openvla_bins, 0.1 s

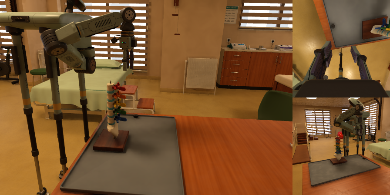R -99 -161 1068, -3 95 32, -27 30 -92, 51. Base. Camera 501, 2 -95 -32

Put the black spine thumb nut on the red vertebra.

130 133 132 128 139 132 109 128 128 128
